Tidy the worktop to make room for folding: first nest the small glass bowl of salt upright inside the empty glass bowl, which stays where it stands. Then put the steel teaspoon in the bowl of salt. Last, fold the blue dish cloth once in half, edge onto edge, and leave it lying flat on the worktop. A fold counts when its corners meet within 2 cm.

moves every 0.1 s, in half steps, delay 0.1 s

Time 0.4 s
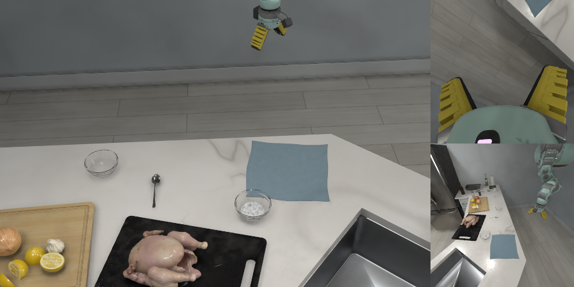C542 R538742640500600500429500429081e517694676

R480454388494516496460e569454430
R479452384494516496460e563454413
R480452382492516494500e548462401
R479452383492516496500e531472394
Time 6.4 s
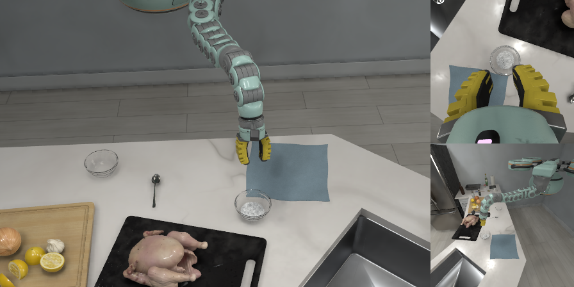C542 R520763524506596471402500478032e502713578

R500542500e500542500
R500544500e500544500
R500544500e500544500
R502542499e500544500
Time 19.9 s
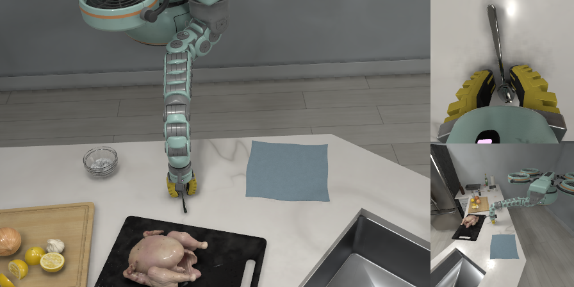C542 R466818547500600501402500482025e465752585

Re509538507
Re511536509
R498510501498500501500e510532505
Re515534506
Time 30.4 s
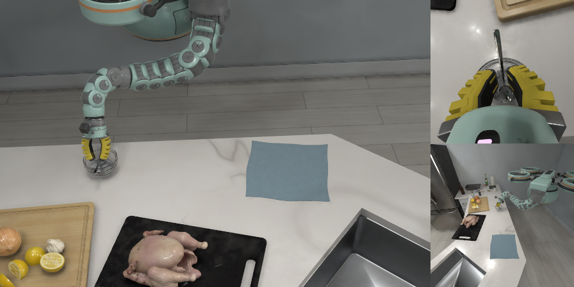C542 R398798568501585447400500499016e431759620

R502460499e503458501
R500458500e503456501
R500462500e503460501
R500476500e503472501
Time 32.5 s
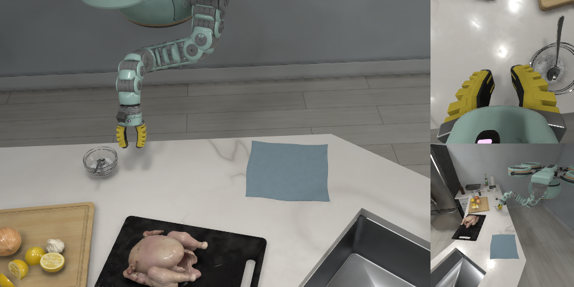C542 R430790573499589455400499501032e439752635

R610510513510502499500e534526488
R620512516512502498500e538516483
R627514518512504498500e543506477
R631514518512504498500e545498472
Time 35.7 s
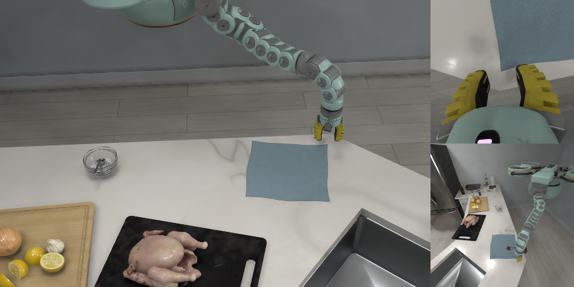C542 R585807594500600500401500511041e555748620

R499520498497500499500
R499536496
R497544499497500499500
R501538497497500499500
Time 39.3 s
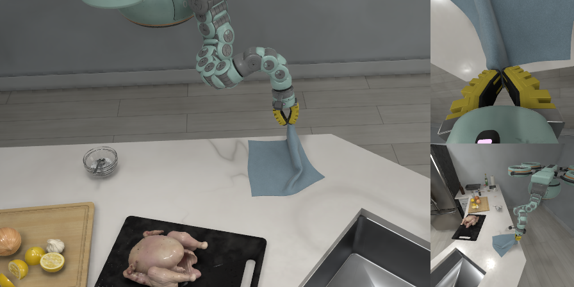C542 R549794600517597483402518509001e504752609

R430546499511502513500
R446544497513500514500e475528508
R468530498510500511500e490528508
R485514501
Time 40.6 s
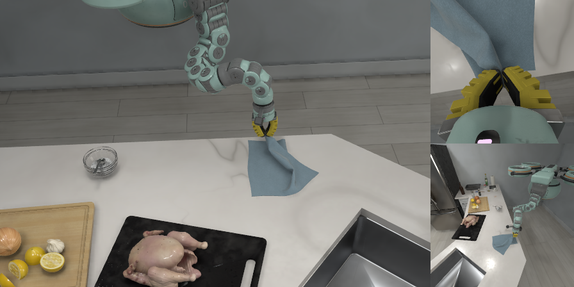C542 R533807600508599493401508509001e490760613

R465540504508490497500e469530521
R470534504508490497500
R482520502
hold
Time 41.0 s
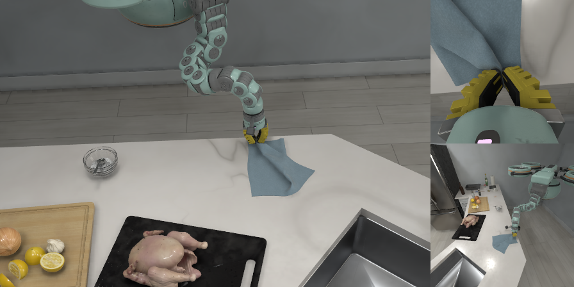C542 R526815601510599499401510502001e483765617

R500500500500500500500
R500500500
hold
R500500500500500500514
hold
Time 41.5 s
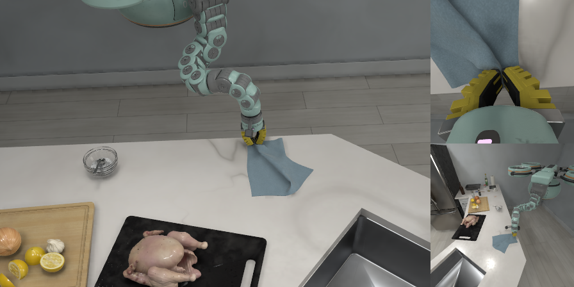C542 R525816602510600500401510501001e482765617

R500500500
hold
hold
hold
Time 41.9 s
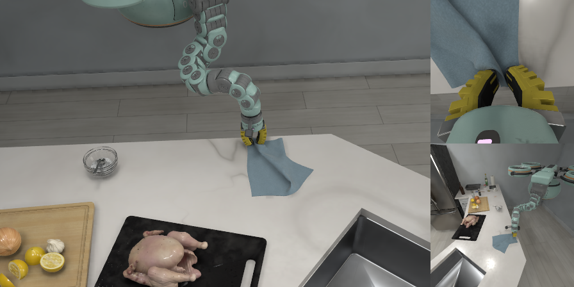C542 R525816602510600500400510501016e482765617

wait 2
R500498500
R500484500501500502500
R502470499500500506500
R512470498499500509500
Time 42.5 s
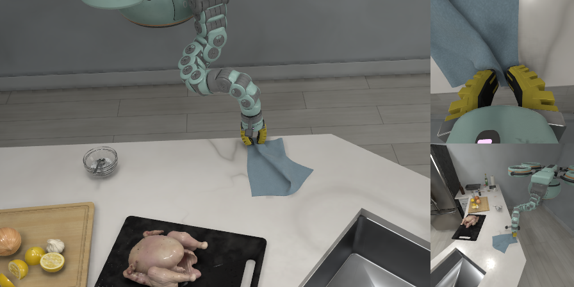C542 R525815602510600500400510501016e482765617

R525482500500500513500
R534498501501500515500
R534512501500500513500
R521526499501500510500
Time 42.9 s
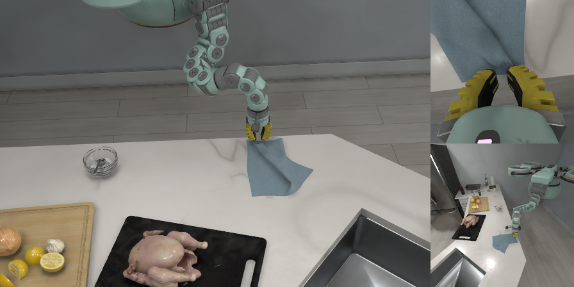C542 R529811601502600500400502501016e490763613

R508534499501500508500
R502532499
R498524501498500501536
R496512499
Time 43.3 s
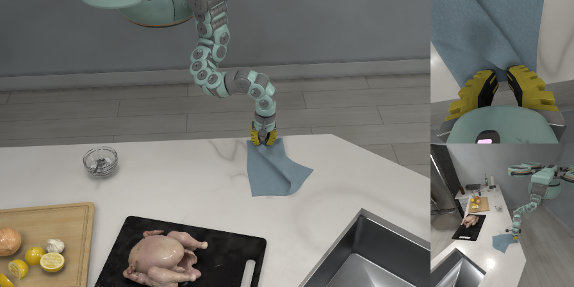C542 R532817601495600501400495501016e496766614

R485510501500500500500
R482510502
R482508502
R482508502
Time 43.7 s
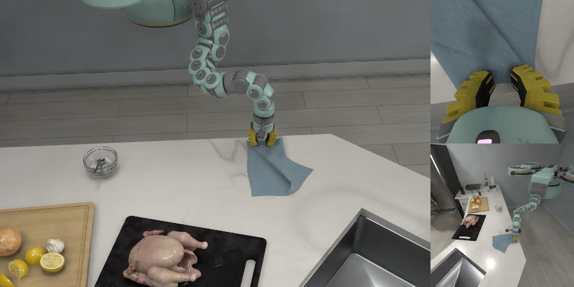C542 R531817601496600500400496501031e494766614

R482508504
R482508504
R482508504
hold
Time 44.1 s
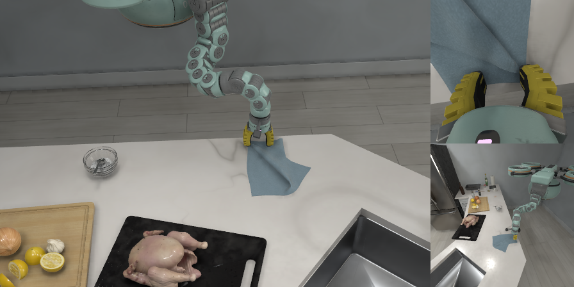C542 R528817601497600500400497501051e491766615

R491510503
hold
hold
R492484503494500502500
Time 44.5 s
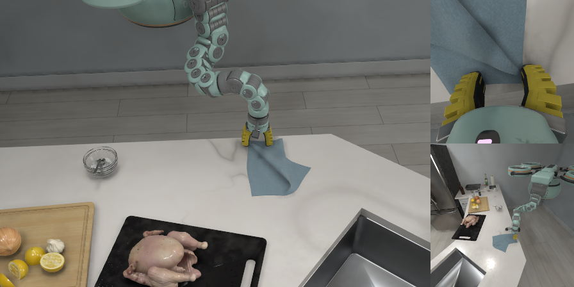C542 R527817601498600500400498501053e490766615

R497460499489500498490e490474497
R526444478485496493490
R558440454483490489487
R582446438486486490500
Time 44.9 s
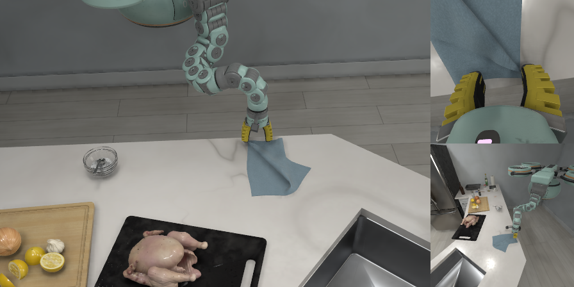C542 R528811600500600494400500500053e489762614

R590454431490484491500
R587462434496486495500
R575468442500488500500
R567472449503488503500
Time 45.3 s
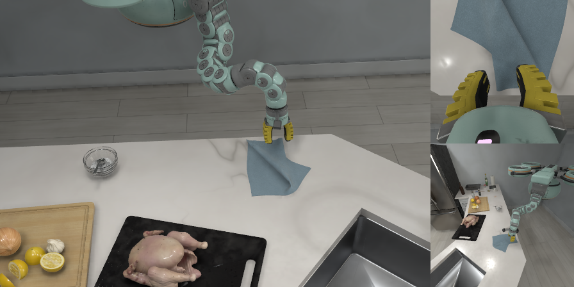C542 R545801586507599488401506490042e505757607

R556474455505490502500
R550478462505492502500
R543480464506492504500
R543482464506494506500
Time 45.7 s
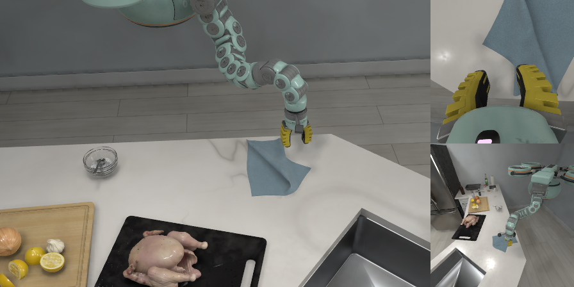C542 R558796577506600493402505483042e523751605

R540484467506494506500
R535486473509494507500
R522488478506494506500
R510490486
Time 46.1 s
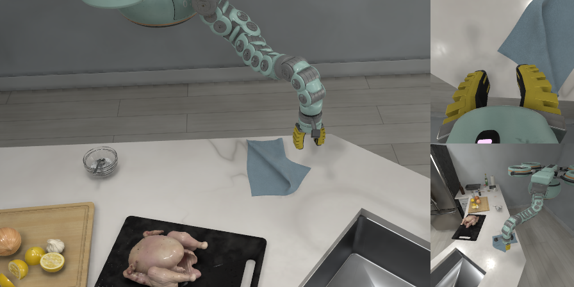C542 R566793572502600500402501479042e542741605

hold
R497500499
R502498499
hold
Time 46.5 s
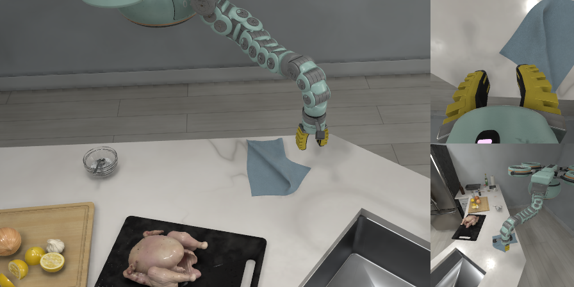C542 R567792570500600501403500477042e545738603

hold
R500510500e503508501
R500526500e503526501
R501544502e503544501
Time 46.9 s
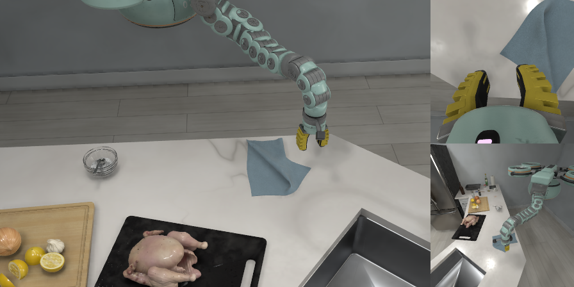C542 R568793570500600500403500477042e545738604

R500552500e500552500
R500552500e500552500
R499546498e500548500
R500534500e500536500
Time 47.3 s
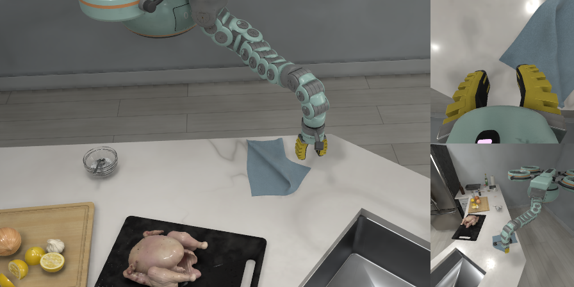C542 R567804570500600500403500477042e545748604

hold
hold
hold
hold
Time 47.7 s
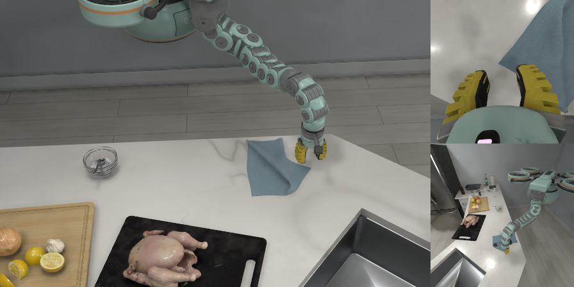C542 R568807570500600500403500477042e545753604

hold
R500520500e503502503
R498538501e508500506
R499544503
R498538501
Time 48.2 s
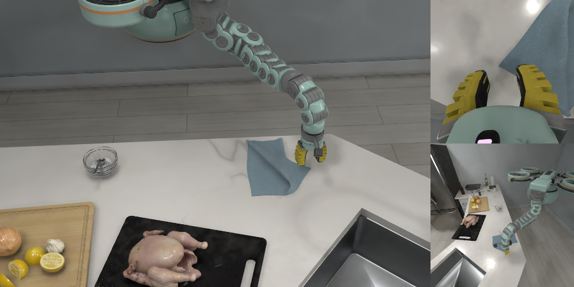C542 R567811570500600501403500477042e546753604

R498536501
R498530501498498501460
R497516497498498501460
R490508497500500500460
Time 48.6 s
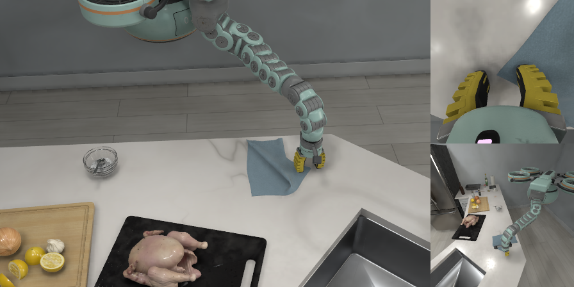C542 R567818570500600500403500476042e546756604

R487508498
R482508498
R480508498
R480508498
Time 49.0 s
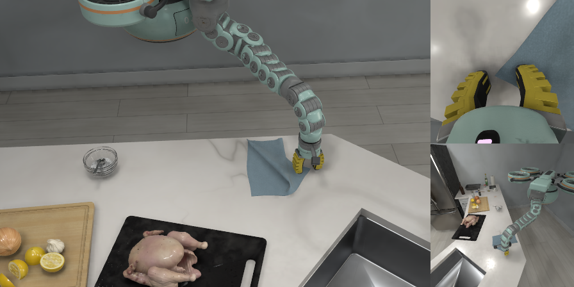C542 R566818569500600500403500476040e545756604

R483508500500500500460
R485508499
R492506501
R499502503
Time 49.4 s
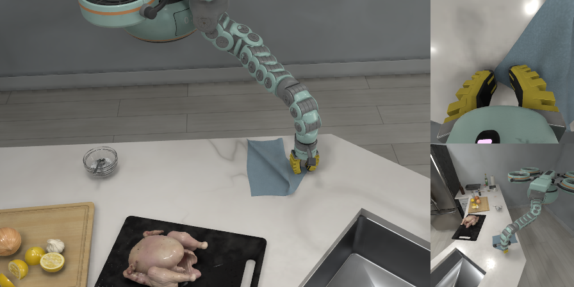C542 R562818569499600500403499476017e543757604

hold
hold
hold
R498502501
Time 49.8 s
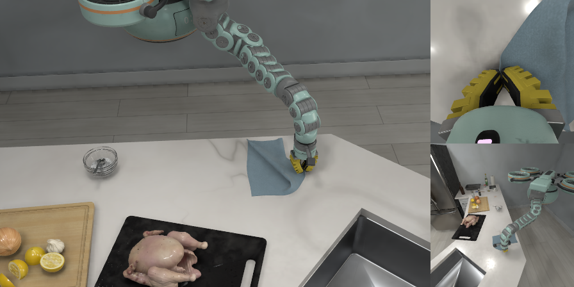C542 R562818569500600500403500476000e543757604

hold
hold
hold
R486480496500496500500
R474458492500492500500
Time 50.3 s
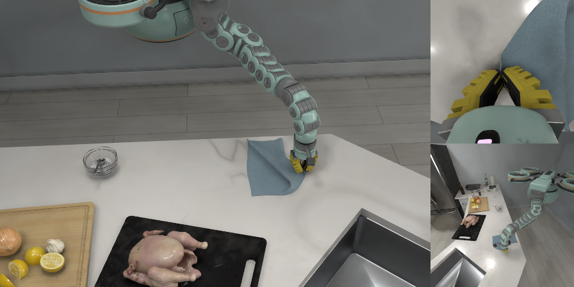C542 R562818569500600500403500476000e543757604

R459444485500488500500e482462498
R451444481500484500500e481458494
R443448477503480501500
R436456475501478502500
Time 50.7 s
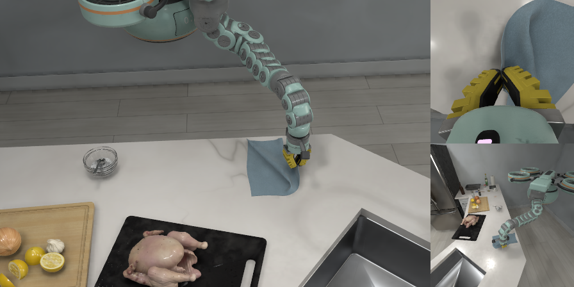C542 R555808566500600500405500469000e539751604

R433464470499476498500
R434474468499474492500
R431494460498472482500
R436514456497472473500
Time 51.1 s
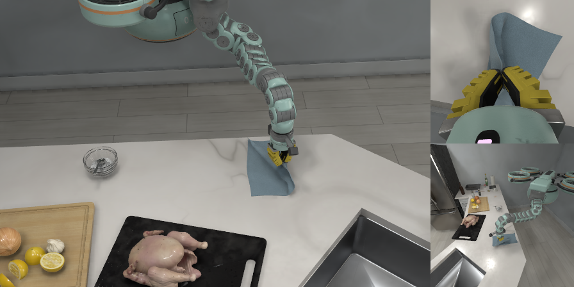C542 R542800560503600500412502453000e529748599

R441524459498474471500
R455522467499478473500
R476510479499486484500
hold
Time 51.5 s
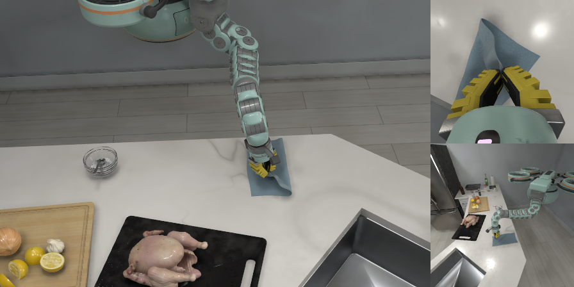C542 R530804552522598501424518438000e515750592

hold
hold
hold
hold
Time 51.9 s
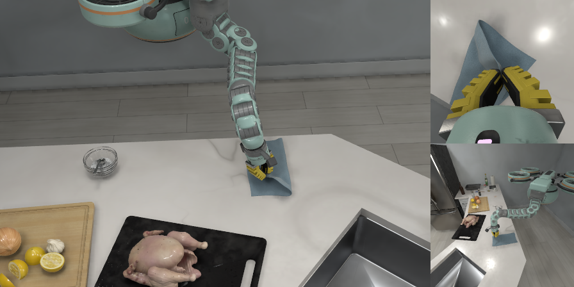C542 R529804551524597501426520436000e514750591

R492516494502496506500
R483532489504492511500
R477542483503488516500
R479542482504488518500
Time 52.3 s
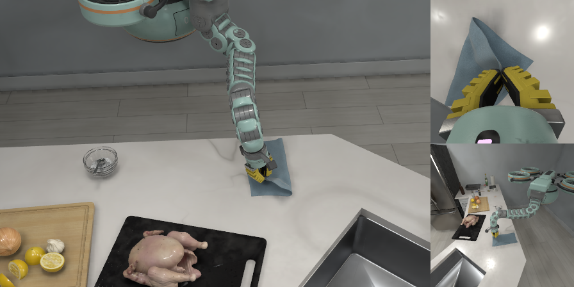C542 R527807550521598503427518434000e513752589

R480538484504488518500
R480532486503490516500
R487520492
R494506496499498503500
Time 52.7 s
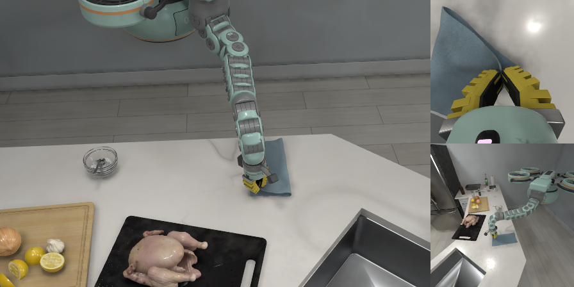C542 R523815547508599508431511428000e514754582

hold
R503500501
hold
hold
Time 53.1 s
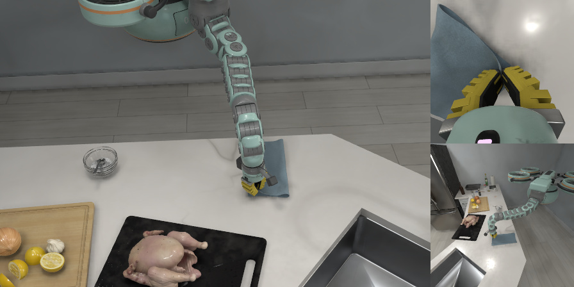C542 R523816546507599507432510428000e514754582

hold
R500500500
hold
R500500500500500500514
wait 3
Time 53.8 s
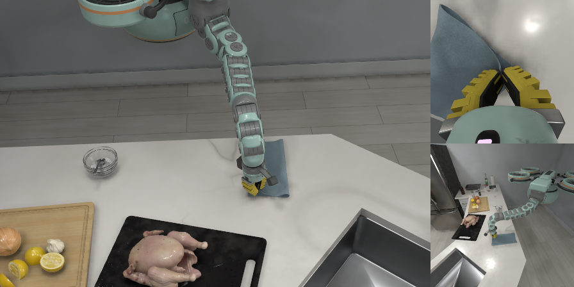C542 R523816546507599507432510428004e514754582

hold
hold
R498494501501500502500
R497480499499500503500e511472501
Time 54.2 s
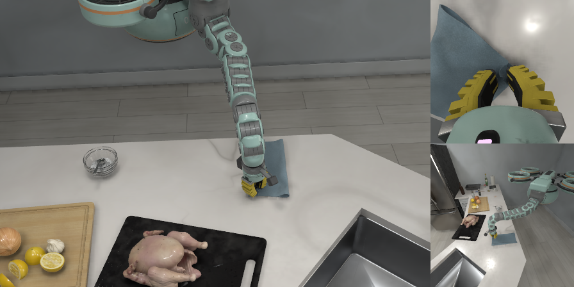C542 R523816546507599507432510428016e514754582

R503470503495500504500e524462513
R515472512494500506500e533474527
R520488521491500510500e540498537
R523504524491500510500
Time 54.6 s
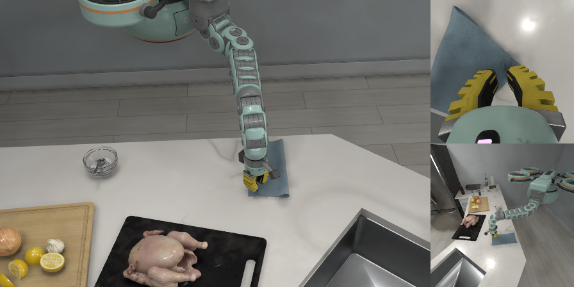C542 R524811548504600504431505427016e518749585

R522516522491500510500
R513528513492500507500
R504534505
R501530502499500503500
